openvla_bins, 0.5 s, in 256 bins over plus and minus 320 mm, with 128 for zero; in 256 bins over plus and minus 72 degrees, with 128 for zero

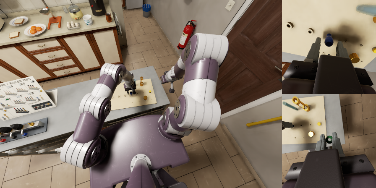R 169 -93 781, -11 9 99, 96 -24 13, 19. L -91 -18 946, 0 47 88, 96 -24 13, 44. Base. Camera 1716, 0 -46 -89

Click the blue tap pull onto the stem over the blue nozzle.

128 128 128 128 128 128 44 128 132 135 128 128 128 119 128 128 128
